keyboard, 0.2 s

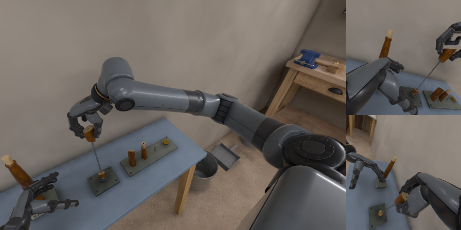R -225 399 378, 0 100 -4, -100 0 5, 23, tips 17 24 123, 25 64 125, 6 63 124, -13 42 57. L -278 515 254, 53 51 68, 79 0 -61, 96, tips 17 13 122, 29 -106 123, 6 -107 125, -18 -107 121. Base. Camera 676, 5 63 78, 100 -9 0

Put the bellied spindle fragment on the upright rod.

R> f15 k7 q3 x16
